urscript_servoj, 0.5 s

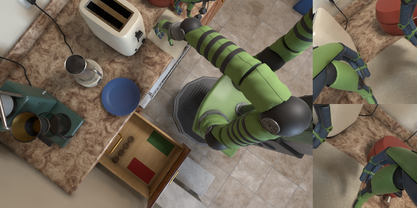R joints -77 6 -58 120 -37 33 36, 526 -151 534, -4 0 -100, 100 9 -4, 44, tips 15 12 146, 23 70 143, 6 70 144. L joints 89 -31 112 112 -2 31 23, 527 3 536, -4 0 -100, -100 9 4, 45, tips 15 -11 146, 23 -71 143, 6 -70 144. Torso joints 322. Camera 348 333 1313, 5 -7 -100, -81 -59 0
servoj([-1.3417, 0.1065, -1.0159, 2.0869, -0.6470, 0.5801, 0.6261]) # right
rq_move(161) # right
set_thumb([0.015, 0.012, 0.146]) # right
set_index([0.023, 0.070, 0.143]) # right
set_middle([0.006, 0.070, 0.144]) # right
servoj([1.5604, -0.5491, 1.9524, 1.9469, -0.0379, 0.5449, 0.3949]) # left
rq_move(158) # left
set_thumb([0.015, -0.011, 0.146]) # left
set_index([0.023, -0.071, 0.143]) # left
set_middle([0.006, -0.070, 0.144]) # left
set_torso([0.322])

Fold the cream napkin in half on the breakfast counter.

servoj([-1.2021, 0.2400, -0.9629, 2.1212, -0.5132, 0.4047, 0.5617]) # right
set_thumb([0.015, 0.011, 0.146]) # right
servoj([1.6787, -0.5878, 2.0364, 2.0041, 0.0190, 0.4131, 0.3686]) # left
set_thumb([0.015, -0.010, 0.146]) # left
set_index([0.023, -0.071, 0.144]) # left
